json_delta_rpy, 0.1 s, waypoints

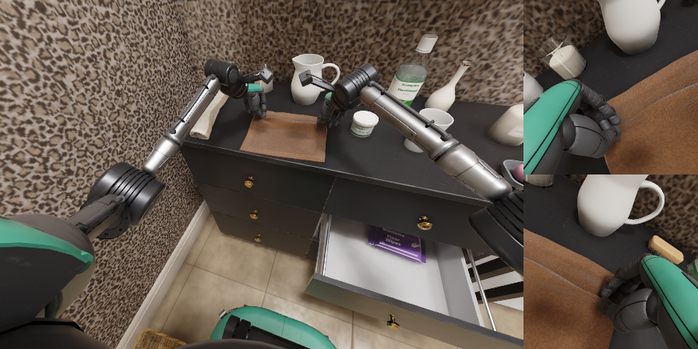R 687 26 879, 4 19 -98, 100 -1 4, 0, tips 18 45 121, 22 60 126, 4 60 125, -12 54 122, -27 56 109. L 686 222 879, 5 -19 -98, -100 0 -5, 0, tips 16 -43 122, 21 -59 126, 4 -56 124, -12 -51 122, -28 -54 110. Base. Head 18 42. Camera 145 26 1265, 60 23 -77, 31 -95 -5

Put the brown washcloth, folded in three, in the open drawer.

{"right": {"position": {"x": -2.1, "y": -0.3, "z": 9.7}, "rotation": {"roll": 0.0, "pitch": -0.5, "yaw": 0.4}, "thumb": {"thumb_x": 0.2, "thumb_y": 20.1, "thumb_z": -10.1}, "index": {"index_x": -1.9, "index_y": -17.8, "index_z": -7.1}, "middle": {"middle_x": -0.1, "middle_y": -9.0, "middle_z": -3.1}, "ring": {"ring_x": 0.0, "ring_y": 0.7, "ring_z": -0.2}, "little": {"little_x": 0.0, "little_y": -1.0, "little_z": 0.0}}, "left": {"position": {"x": -0.7, "y": 0.9, "z": 9.9}, "rotation": {"roll": 0.3, "pitch": -0.3, "yaw": -0.3}, "thumb": {"thumb_x": 2.1, "thumb_y": -22.8, "thumb_z": -11.3}, "index": {"index_x": -0.4, "index_y": 17.5, "index_z": -7.5}, "middle": {"middle_x": 0.5, "middle_y": 8.1, "middle_z": -3.1}, "ring": {"ring_x": 0.0, "ring_y": 0.1, "ring_z": 0.0}, "little": {"little_x": 0.0, "little_y": 0.7, "little_z": 0.0}}, "base": {"forward": 0.1, "left": 0.4, "turn_left": 0.0}, "head": {"pan": -0.4, "tilt": 0.7}}
